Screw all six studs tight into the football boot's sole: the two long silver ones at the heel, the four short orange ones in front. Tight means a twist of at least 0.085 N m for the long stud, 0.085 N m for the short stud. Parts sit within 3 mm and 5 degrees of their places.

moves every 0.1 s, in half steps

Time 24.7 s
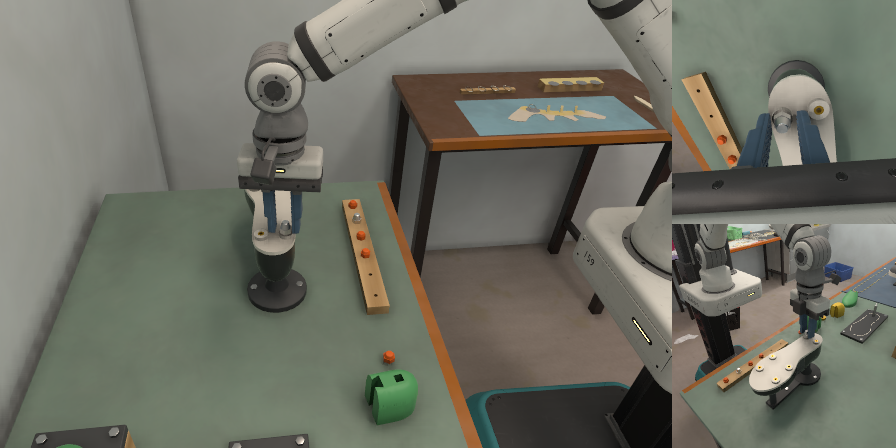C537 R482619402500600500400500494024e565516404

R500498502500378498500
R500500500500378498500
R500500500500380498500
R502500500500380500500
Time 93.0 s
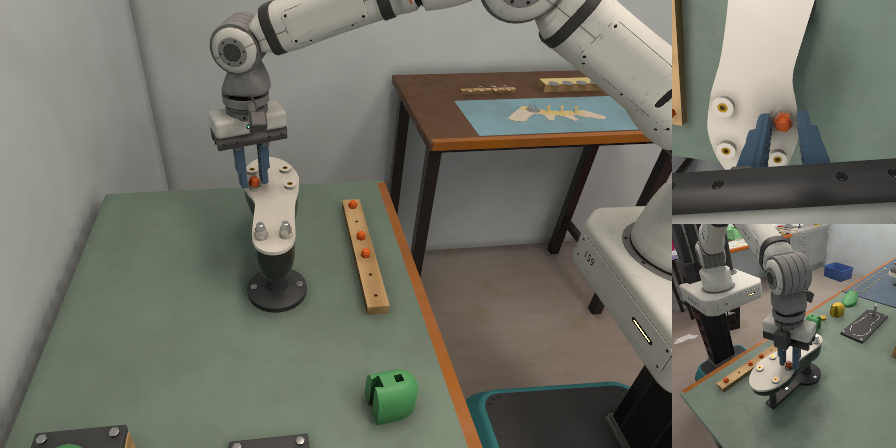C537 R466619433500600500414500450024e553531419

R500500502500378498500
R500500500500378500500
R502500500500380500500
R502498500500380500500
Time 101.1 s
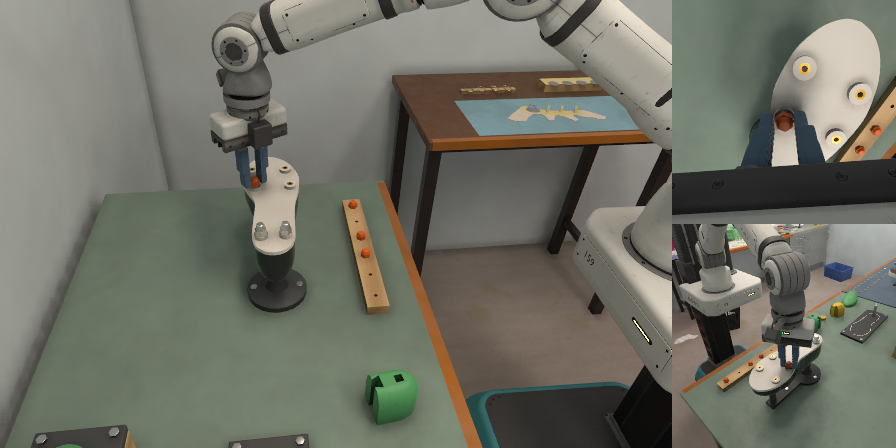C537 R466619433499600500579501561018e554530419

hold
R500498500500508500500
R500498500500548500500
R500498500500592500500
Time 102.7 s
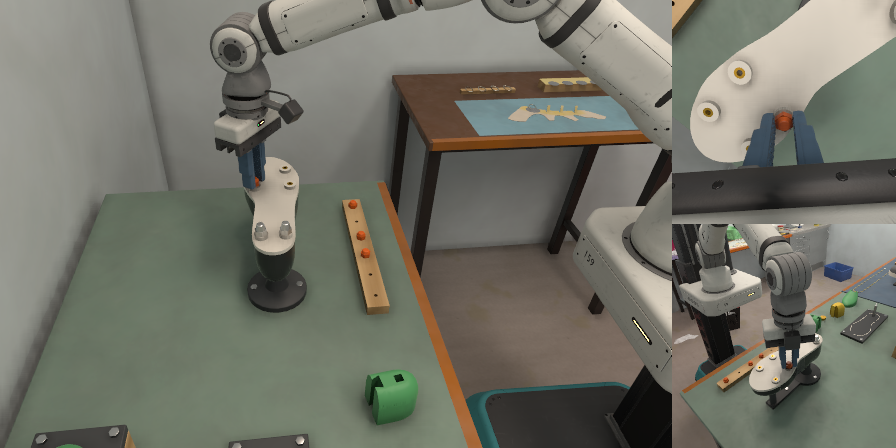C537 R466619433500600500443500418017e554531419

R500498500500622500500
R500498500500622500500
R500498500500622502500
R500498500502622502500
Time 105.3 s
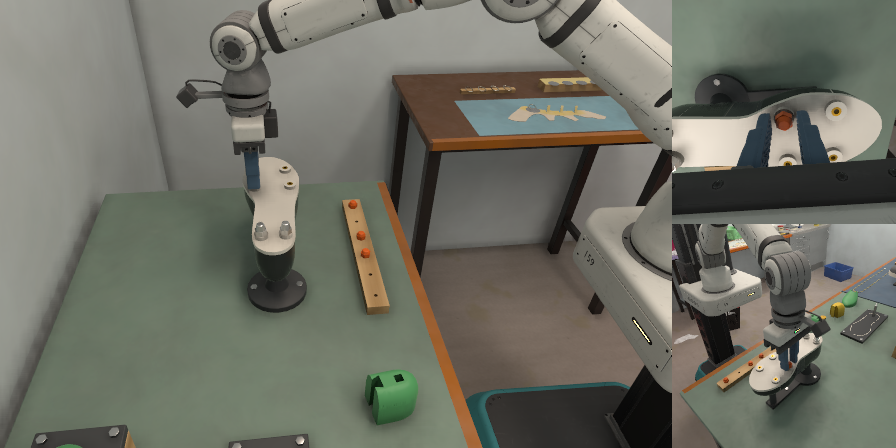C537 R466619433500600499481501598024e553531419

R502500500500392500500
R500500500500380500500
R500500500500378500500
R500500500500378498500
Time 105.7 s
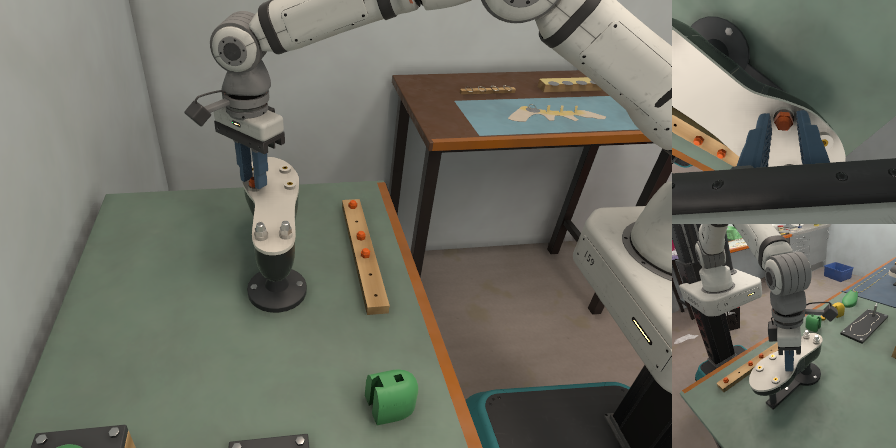C537 R466619433500600500416500554024e554531419

R502498500500378498500
R500500500500378498500
R500500500500378500500
R500500500500378500500
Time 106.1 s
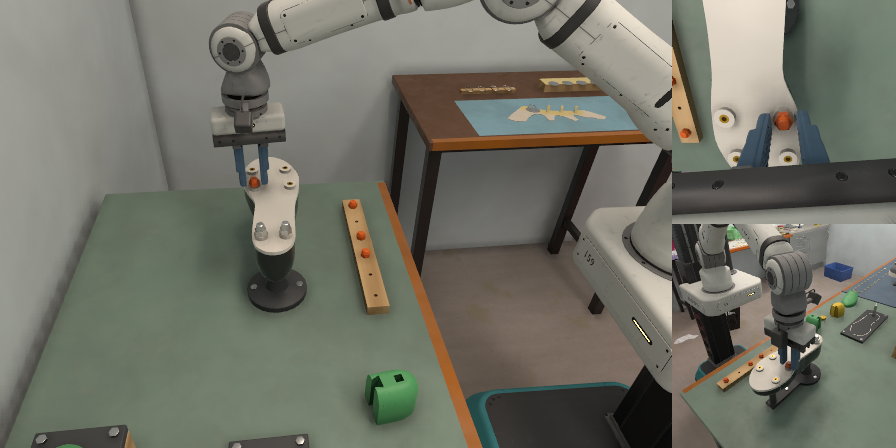C537 R466619433501600500405501469024e553531419

R500498500500378498500
R500498500500380498500
R500500500500380500500
R502500502500378500500
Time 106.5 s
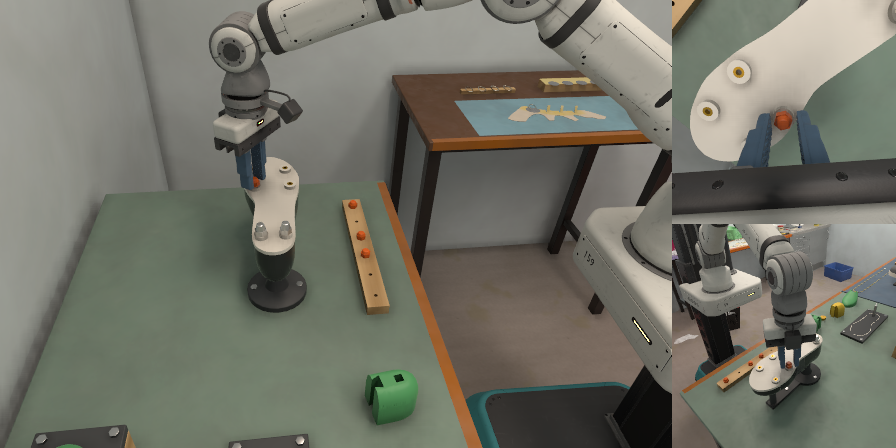C537 R466619433500600501462501408024e554531419

R500500502500378500500
R500500500500378498500
R500500500500378498500
R500498500500378500500
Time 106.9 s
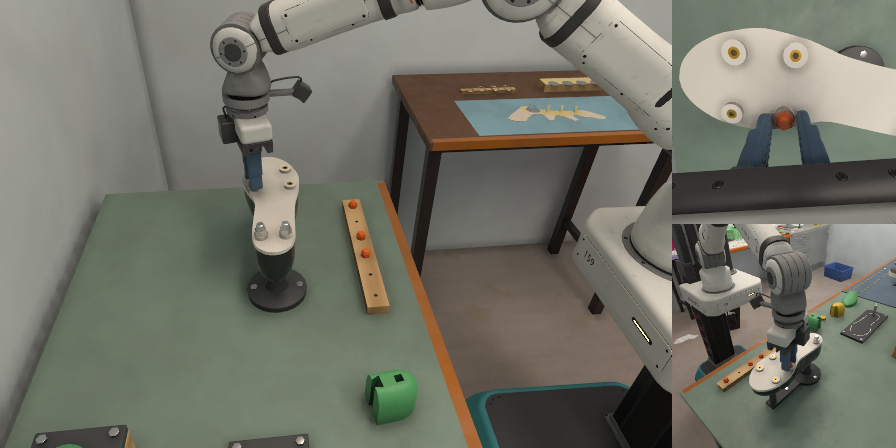C537 R466619433500600500547500412024e554531419

R500498500500380500500
R502500500500380500500
R502500500500378500500
R500500500500378500500
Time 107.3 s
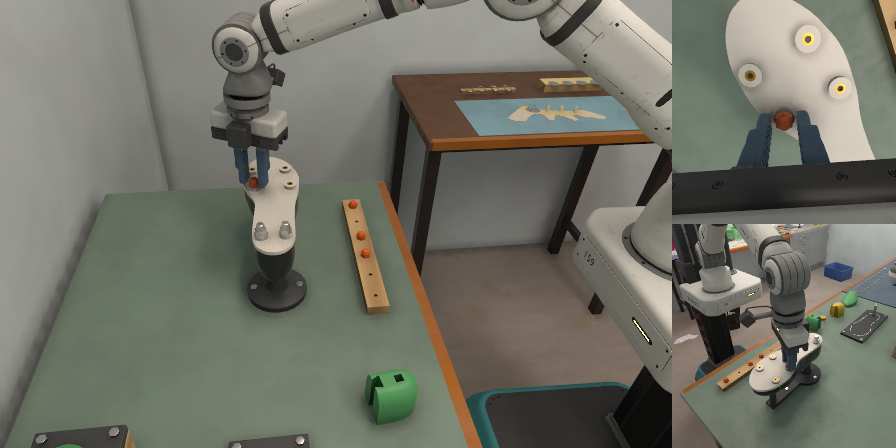C537 R466619433499600500598501479024e554530419

R500498500500378500500
R500500500500378500500
R500500500500404500476
R500500500500452500500
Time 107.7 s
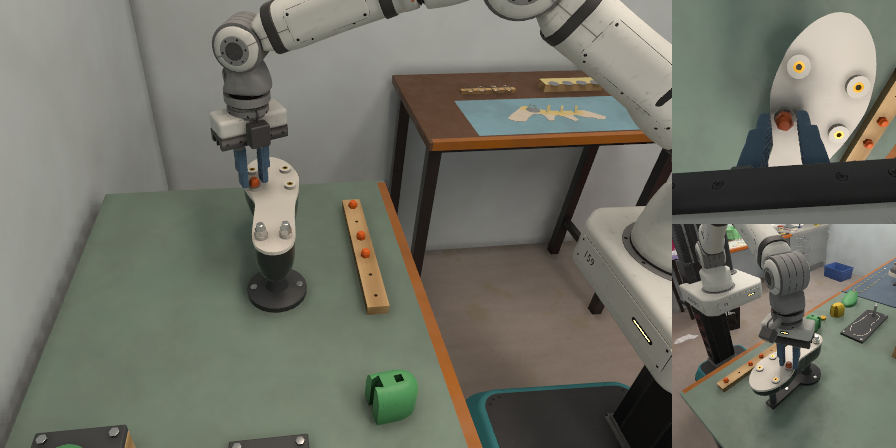C537 R466619433499600499583501556024e554530419

R500500500500486500500
hold
R500498498
hold
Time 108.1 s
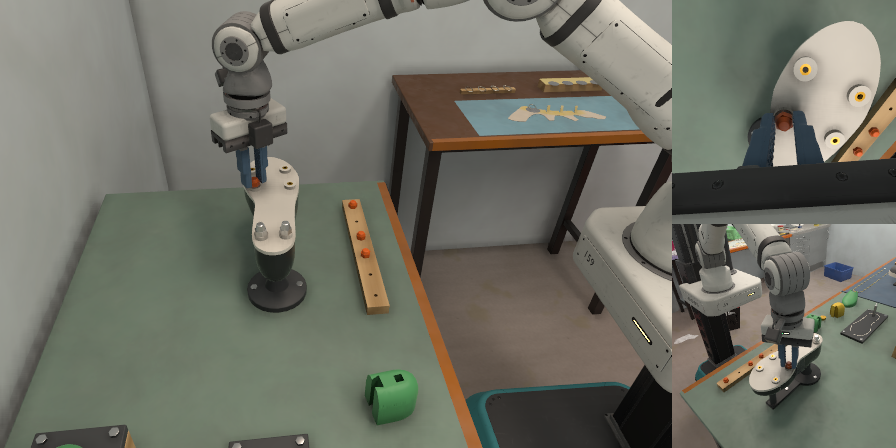C537 R466619433499600499579501561017e554530419

R500498498500526500500
R500498498500574500500
R500498498500608500500
R500498498500620502500
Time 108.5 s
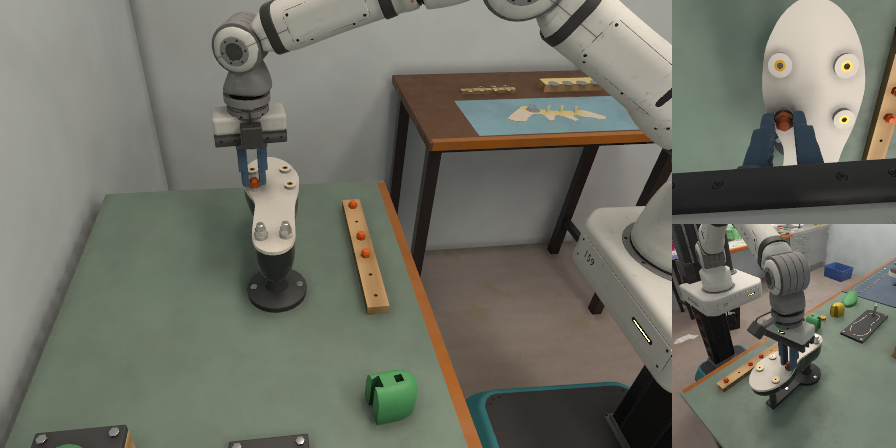C537 R466619433499600500599501512017e554530419

R500498498500622502500
R500498498500624500500
R500498498500624500500
R500498500500624502500
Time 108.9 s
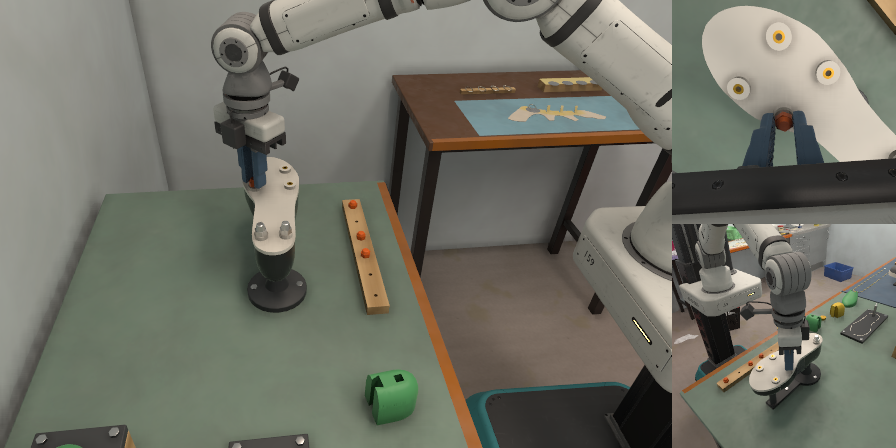C537 R466619433500600501573501431017e554530419

R500498500500624502500
R500498500500622502500
R500498500500622502500
R500498500500622502500
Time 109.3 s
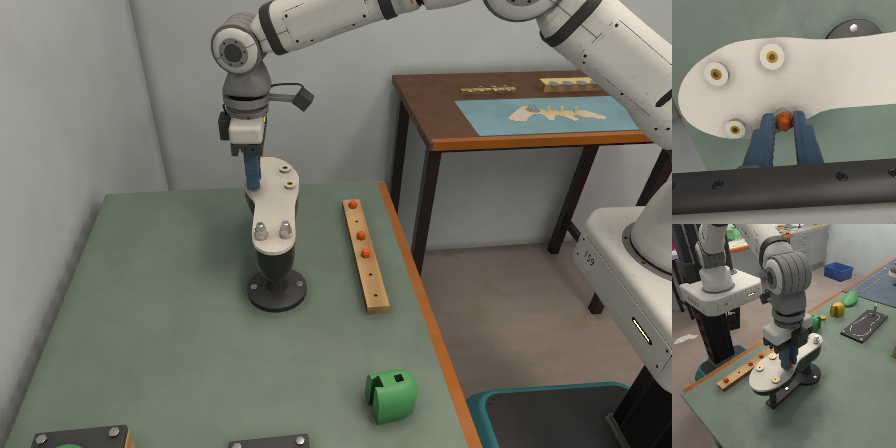C537 R466619433500600501493501400017e554530419

R500498500500622500500
R500498500500620500500
R500498500500622502500
R500498500500622502500
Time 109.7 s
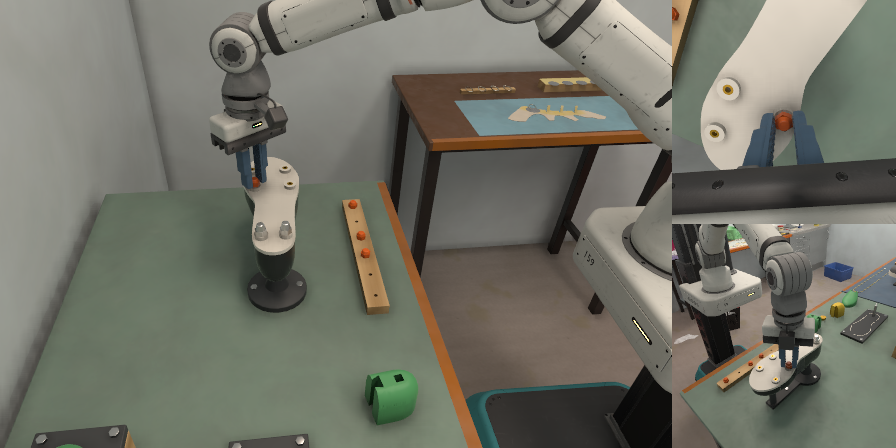C537 R466619433501600500419501441017e553531419

R500498500500622502500
R500498500500622500500
R500498500500622502500
R500498500500622502500
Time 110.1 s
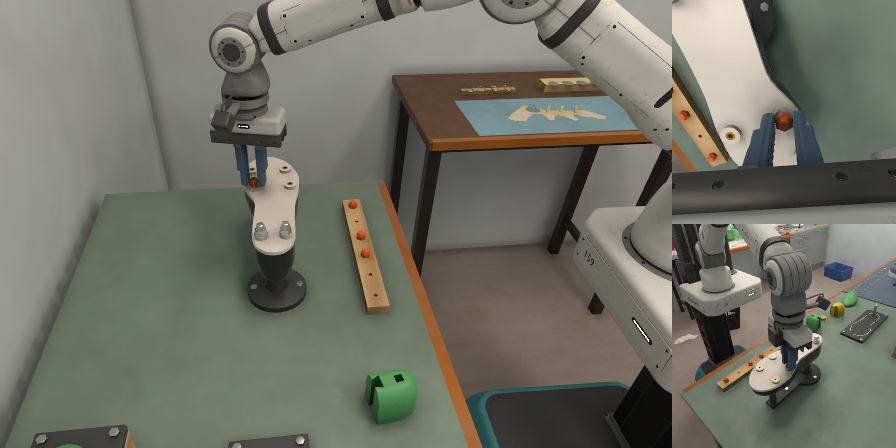C537 R466619433501600500403501524017e553531419

R500498500500622502500
R500498500500620500500
R500498500500620502500
R500498500500622502500
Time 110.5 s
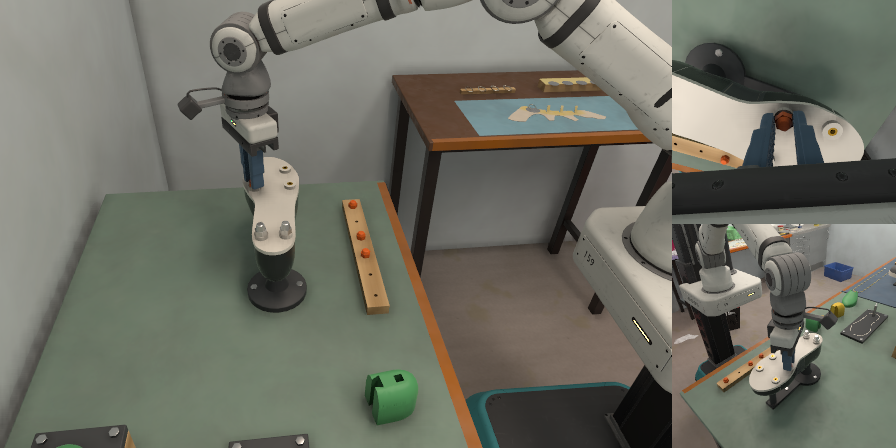C537 R466619433500600499455501589017e553531419

R500498500500596500500
R500498500500550500500
hold
hold
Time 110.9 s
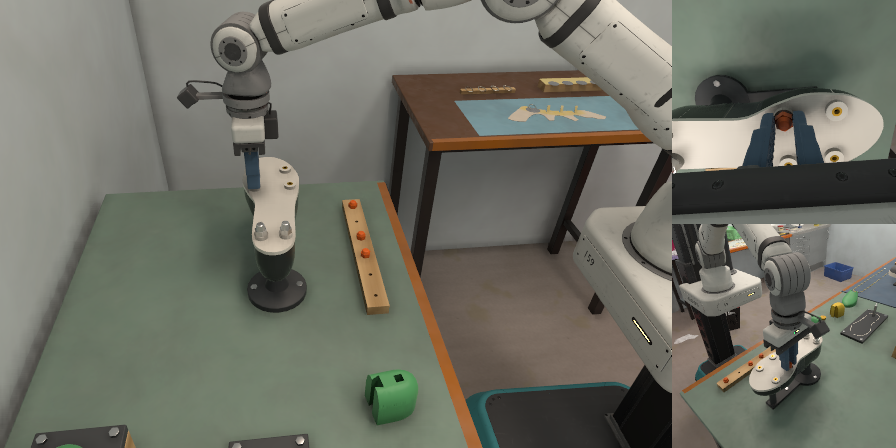C537 R466619433500600499487501599017e554531419

hold
R500498500500500500515
R500498500500500500507
hold
hold
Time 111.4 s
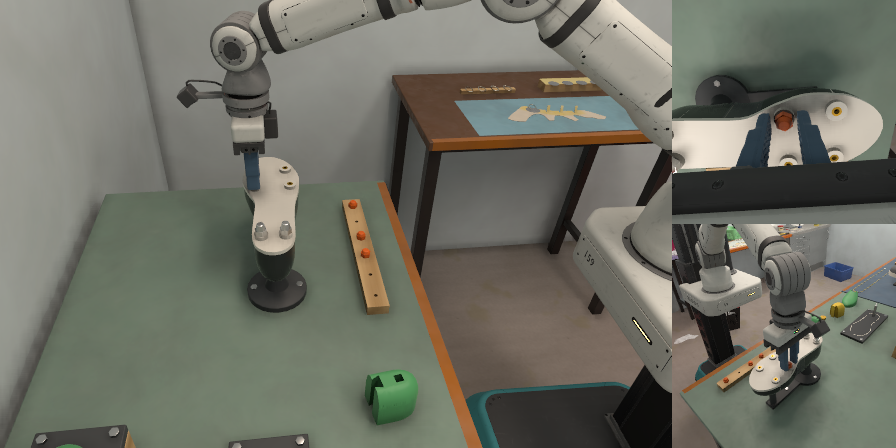C537 R466619433500600499487501599024e553531419

hold
hold
R502498500500474500500
R502500500500428500500
R500500500500392500500
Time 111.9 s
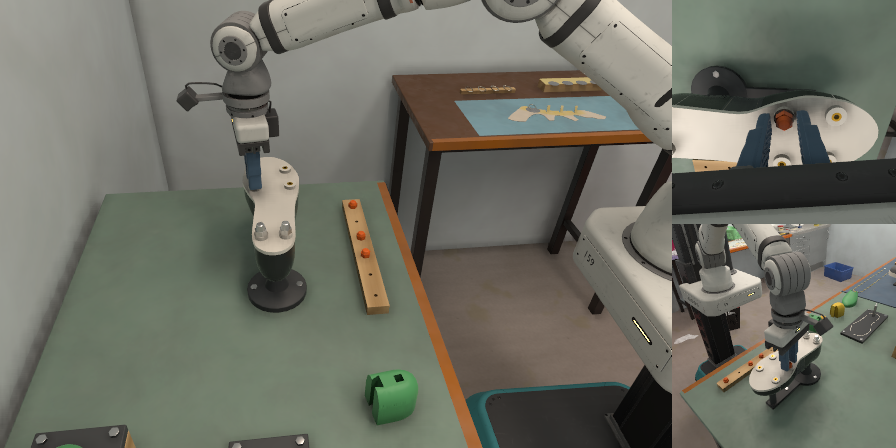C537 R466619433500600499465501594024e554531419

R500500500500380500500
R500498500500378500500
R502498500500378498500
R500500500500378498500
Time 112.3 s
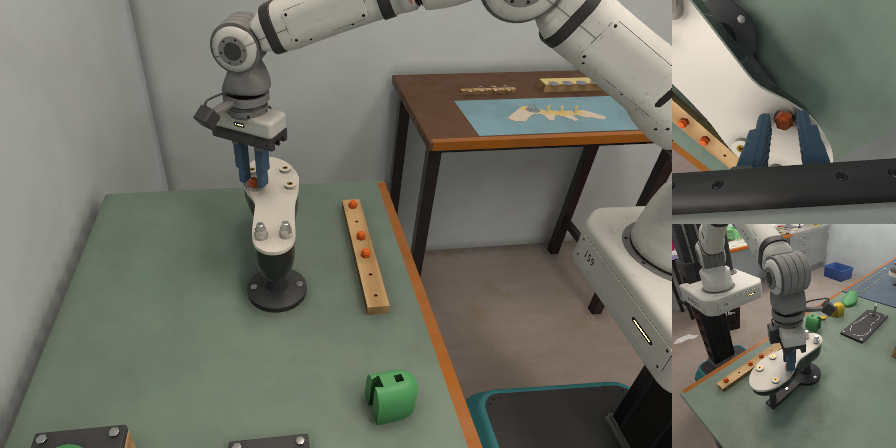C537 R466619433501600500406501534024e553531419

R500500500500378500500
R500500500500378500500
R502498500500378500500
R500500500500380498500
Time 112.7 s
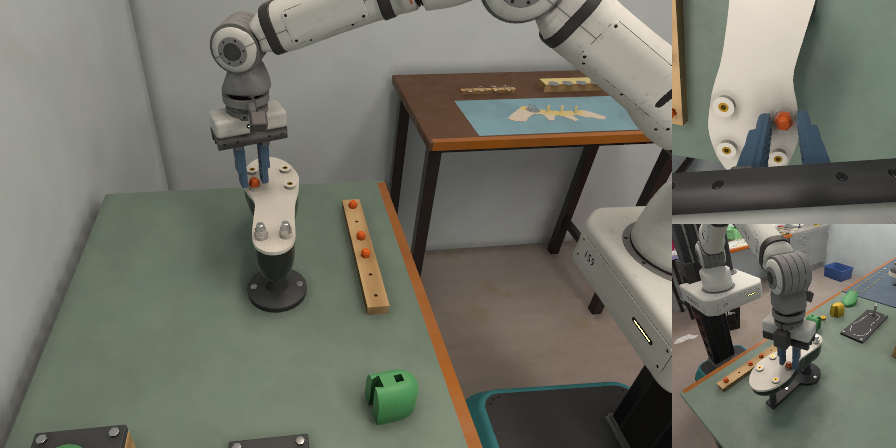C537 R466619433500600500414500449024e554531419

R500500500500380498500
R500500500500378500500
R500500500500378500500
R500498502500378500500
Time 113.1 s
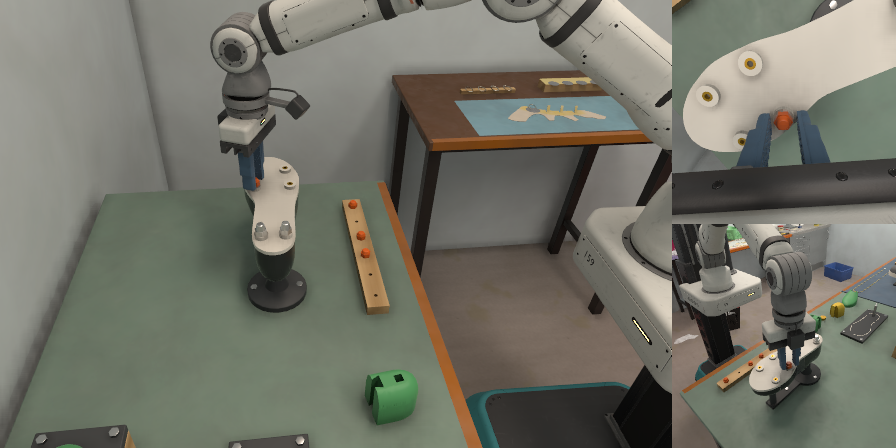C537 R466619433500600501483501401024e554531419

R500500500500378498500
R500500500500378500500
R500500500500378500500
R502498500500380500500
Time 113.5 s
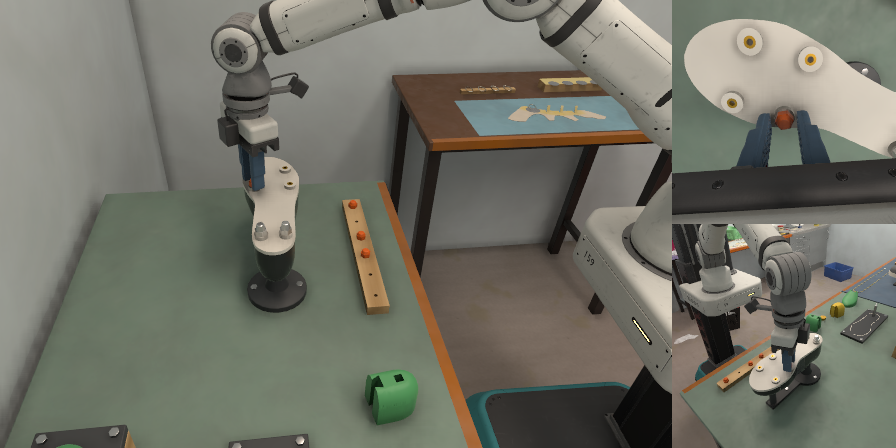C537 R466619433499600500565501424024e554530419

R502500500502380500500
R500500500500378500500
R500498500500378500500
R500498500500378500500
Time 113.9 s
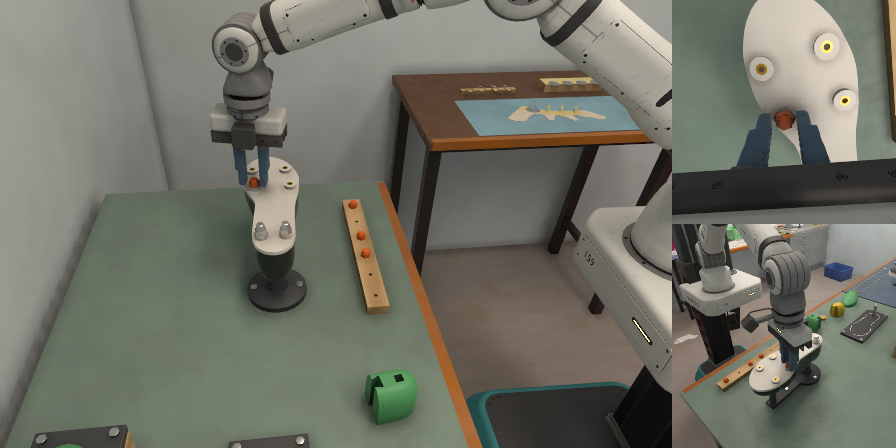C537 R466619433499600500600501500024e554530419

R500500500500378500500
R500500500500404500476
R500500500500452500500
R502498500500486500500
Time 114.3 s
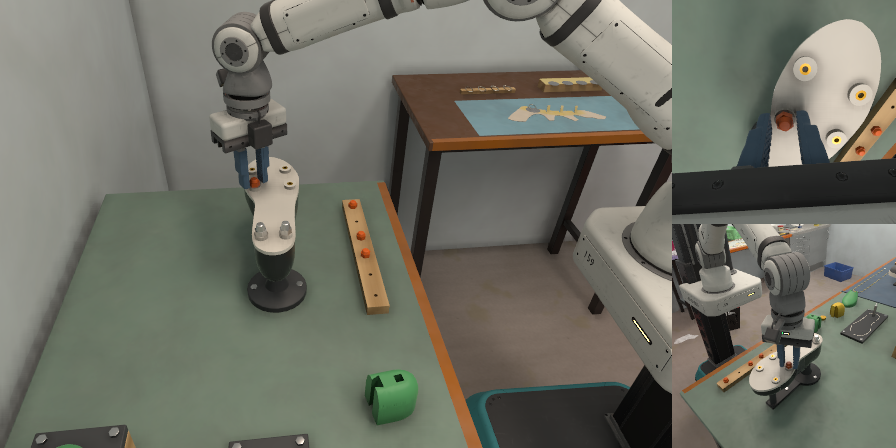C537 R466619433499600499579501561019e554530419

hold
hold
hold
R500498498500526500500
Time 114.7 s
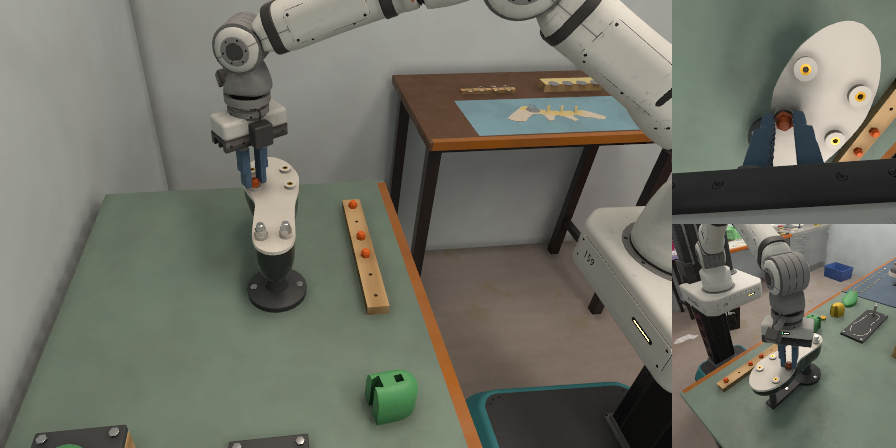C537 R466619433499600499580501560017e554530419

R500498500500568500500
R500498500500602500500
R500498500500614500500
R500498500500614500500
